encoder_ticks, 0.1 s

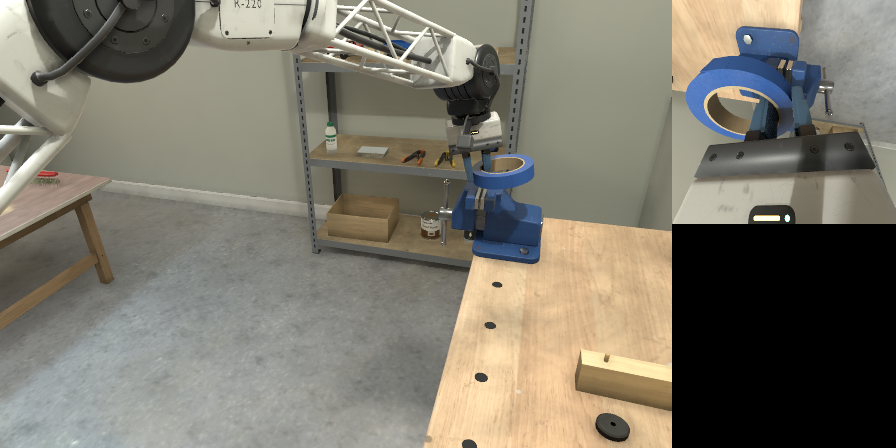R joints -21 27 22 62 -11 64 -31, 1018 355 1052, 15 -12 -98, -82 54 -19, 21. Camera 436 -349 1425, 33 82 -47, 91 -40 -6
1806,2353,2299,2749,1928,2781,1690,21

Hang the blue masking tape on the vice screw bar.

1767,2348,2304,2755,1890,2776,1792,0
